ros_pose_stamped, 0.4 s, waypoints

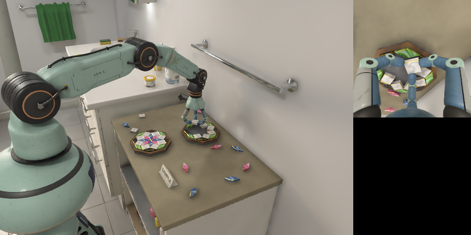R 636 219 39, 0 0 -100, 100 -4 0, 33, tips 0 -26 132, 21 12 132, -21 12 132. Base. Camera 73 -761 732, 37 78 -51, 90 -43 -1
pose: {position: {x: 0.6356, y: 0.2187, z: 0.0390}, orientation: {x: -0.722, y: -0.692, z: 0.001, w: 0.002}}
gripper: {position: 0.0329}
thumb: {thumb_x: 0.0000, thumb_y: -0.0258, thumb_z: 0.1315}
index: {index_x: 0.0205, index_y: 0.0118, index_z: 0.1318}
middle: {middle_x: -0.0208, middle_y: 0.0119, middle_z: 0.1319}
base: {forward: 0.0000, left: 0.0000, turn_left: 0.000}

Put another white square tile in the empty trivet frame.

pose: {position: {x: 0.6390, y: 0.2149, z: 0.0355}, orientation: {x: -0.722, y: -0.692, z: 0.001, w: -0.002}}
gripper: {position: 0.0181}
thumb: {thumb_x: 0.0000, thumb_y: -0.0218, thumb_z: 0.1297}
index: {index_x: 0.0142, index_y: 0.0083, index_z: 0.1280}
middle: {middle_x: -0.0144, middle_y: 0.0084, middle_z: 0.1281}
